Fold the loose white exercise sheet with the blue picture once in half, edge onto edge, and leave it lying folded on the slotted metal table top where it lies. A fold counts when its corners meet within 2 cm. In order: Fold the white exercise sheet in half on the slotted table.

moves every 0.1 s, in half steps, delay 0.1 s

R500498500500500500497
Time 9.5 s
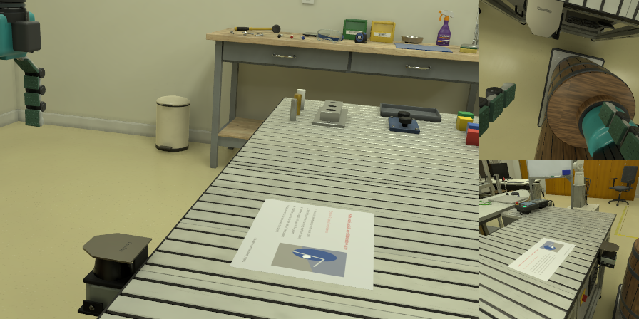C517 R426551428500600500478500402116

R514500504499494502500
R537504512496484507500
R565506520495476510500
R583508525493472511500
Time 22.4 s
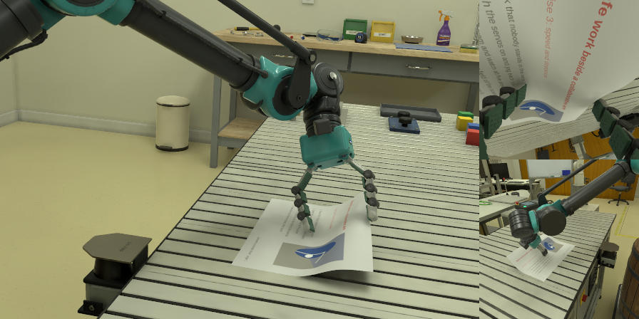C517 R547591464514577437588461472101

hold
hold
hold
R501502498502500508512
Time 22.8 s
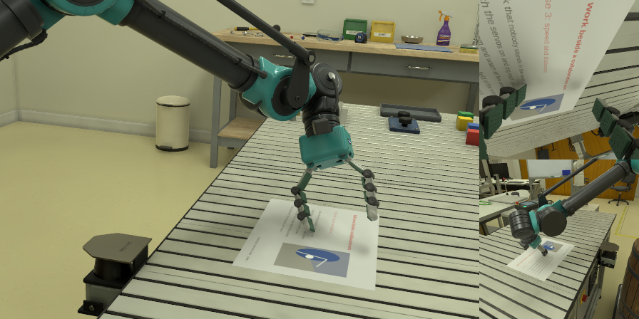C517 R547591464514577437588461472101

R505506494505502517500
R510510491507502523500
R512514490508500527500
R510516493509500529500
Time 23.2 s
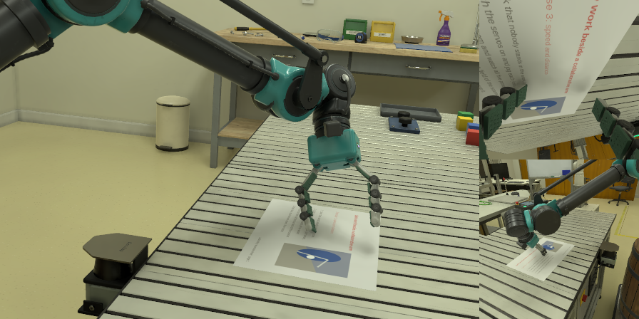C517 R549592463505580440591472470103

R506516492507500529500
R505514494506500525500
R503512497506500521500
R501510496506500515500
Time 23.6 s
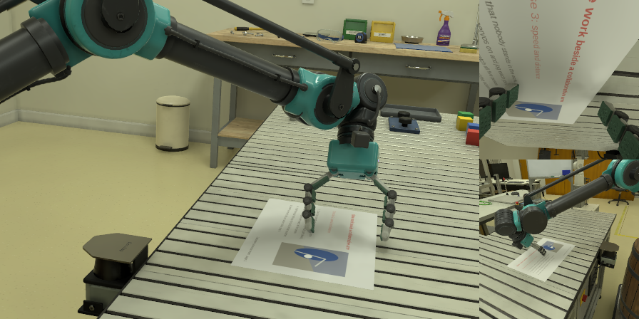C517 R551596462485582445595496469114

R501508496504498507500
R499504496502498501500
R498504499
hold
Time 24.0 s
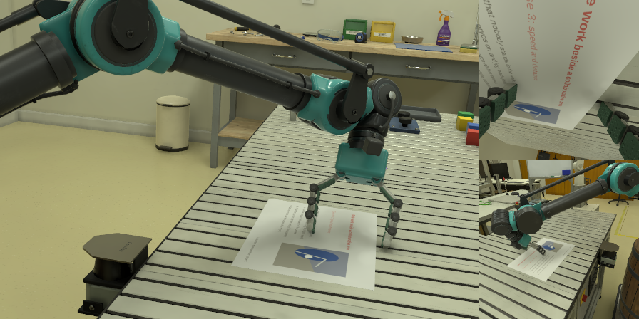C517 R551598462481583447595503470115

hold
R496498501499500498488
R495496504
R494496502
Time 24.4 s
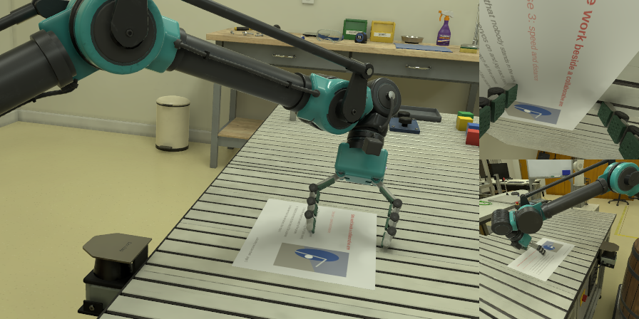C517 R551597462481583447595503470114

R494494502
hold
R498500499499502496500
R498498499496502493500
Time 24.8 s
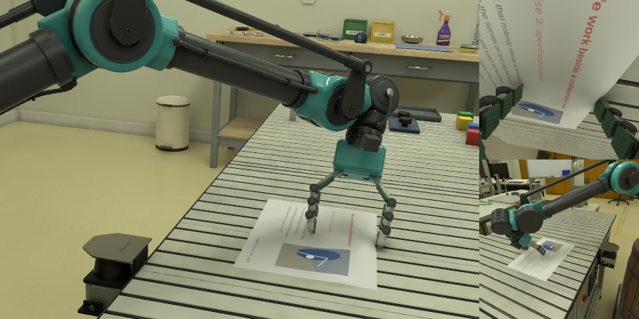C517 R550596463481583447595503470104

R496496499495502491500
R496494499494502487500
R496492499495500485500
R496494499497500489500
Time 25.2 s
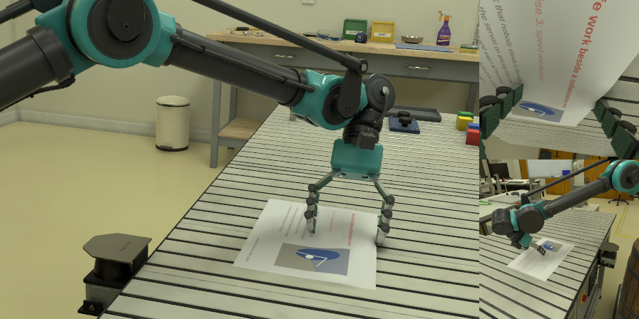C517 R550596463484582445595498469104

hold
hold
hold
R498494499498500488500
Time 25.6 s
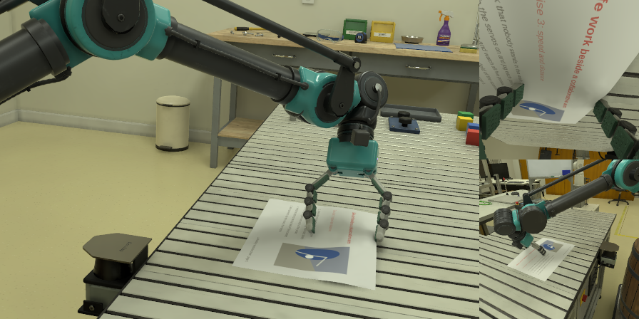C517 R550595463487582444595494469103

R496490499496500478500
R494488500494500475500
R494488502494500475500
R496490501495500483500
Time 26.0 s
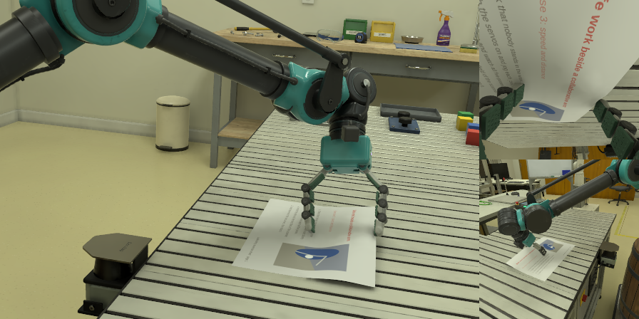C517 R549593463498581442593480469103

hold
R497498497499500496500
hold
hold
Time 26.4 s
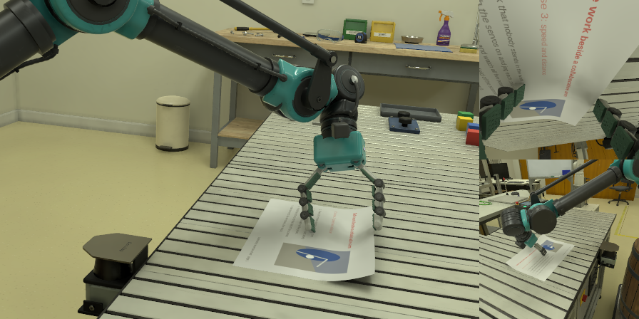C517 R549593463502580441592475470103

hold
R498496499
R498494499497500490500
R496490499497500482500
R492488500496500480500
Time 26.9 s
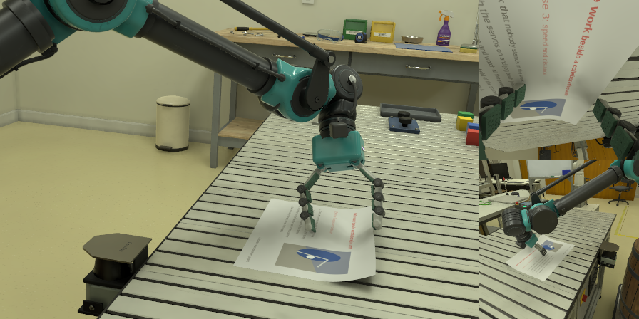C517 R549592463506579440591471470103

R492490500496500480500
R496492501
R498494499499500496500
hold
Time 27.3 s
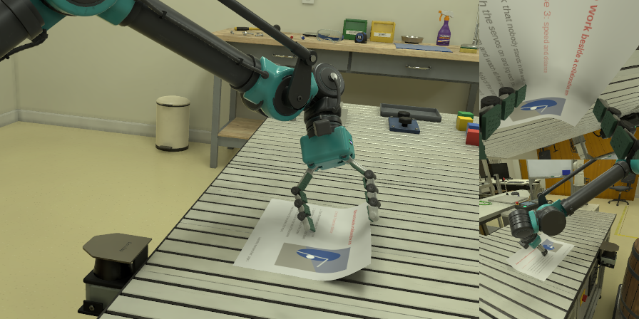C517 R548591464514577438587461471103

hold
R498496499499500498490
R492494502498500494490
R487494506498500492490
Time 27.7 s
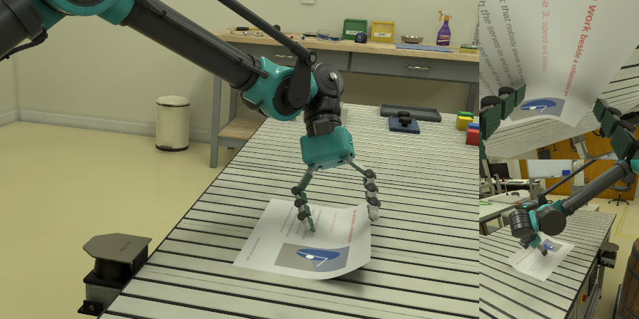C517 R548591464515577438587460471103

R486494508497500490500
R487492506497500489500
R490490503498498486490
R492492500497500484494
